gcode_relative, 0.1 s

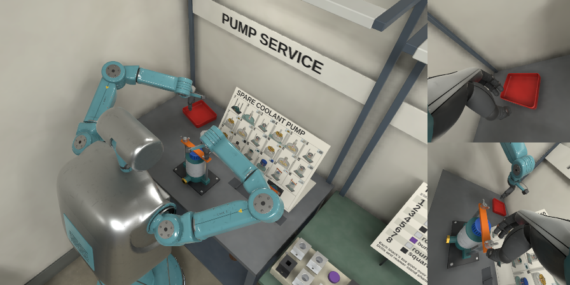R 422 -63 233, 0 -1 -100, 65 76 0, 38, tips 15 20 124, 24 73 125, 6 73 125. L 622 242 154, 0 0 -100, -76 -65 0, 38, tips 15 -20 124, 23 -74 125, 6 -73 125. Base. Camera -157 -635 1240, 48 44 -76, 70 -71 3

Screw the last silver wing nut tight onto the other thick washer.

T1 G91 G1 X0.1 Y0.0 Z-8.2 A0.1 B-0.4 C2.1 S37.9
T2 G91 G1 X0.0 Y0.0 Z0.0 A0.0 B0.0 C0.0 S38.5
